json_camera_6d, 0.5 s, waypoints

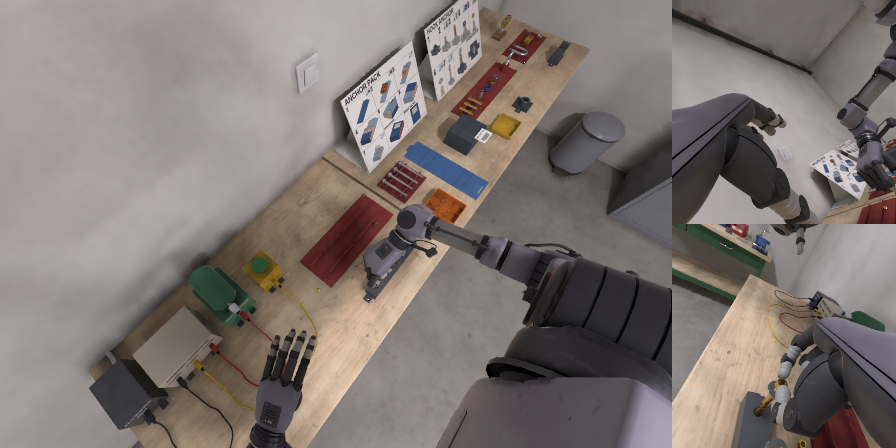R 120 164 869, -7 65 76, -81 40 -42, 2, tips 16 33 108, 22 55 109, 5 45 65, -12 42 58, -28 39 52. L -64 270 620, 28 -57 77, -13 77 62, 96, tips 15 12 123, 26 -105 124, 5 -106 125, -16 -106 122, -40 -102 103. Base. Head -52 63. Camera 1754, 0 -45 -89
{"right": {"position": [0.120, 0.164, 0.869], "rotation": [0.577, 0.646, -0.500, -0.814, 0.403, -0.419], "gripper": 0.002, "thumb": [0.016, 0.033, 0.108], "index": [0.022, 0.055, 0.109], "middle": [0.005, 0.045, 0.065], "ring": [-0.012, 0.042, 0.058], "little": [-0.028, 0.039, 0.052]}, "left": {"position": [-0.064, 0.270, 0.620], "rotation": [0.950, 0.279, -0.143, -0.133, 0.771, 0.623], "gripper": 0.096, "thumb": [0.015, 0.012, 0.123], "index": [0.026, -0.105, 0.124], "middle": [0.005, -0.106, 0.125], "ring": [-0.016, -0.106, 0.122], "little": [-0.040, -0.102, 0.103]}, "base": [0.000, 0.000, 0.000], "head": [-0.900, 1.099]}

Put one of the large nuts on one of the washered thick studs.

{"right": {"position": [0.122, 0.164, 0.870], "rotation": [0.341, 0.760, -0.553, -0.930, 0.186, -0.317], "gripper": 0.000, "thumb": [0.017, 0.037, 0.107], "index": [0.022, 0.051, 0.107], "middle": [0.005, 0.045, 0.065], "ring": [-0.011, 0.041, 0.058], "little": [-0.027, 0.038, 0.052]}, "left": {"position": [-0.064, 0.271, 0.619], "rotation": [0.950, 0.278, -0.143, -0.132, 0.772, 0.622], "gripper": 0.096, "thumb": [0.015, 0.012, 0.123], "index": [0.026, -0.105, 0.124], "middle": [0.005, -0.106, 0.125], "ring": [-0.016, -0.106, 0.122], "little": [-0.040, -0.102, 0.103]}, "base": [0.000, 0.000, 0.000], "head": [-0.900, 1.099]}
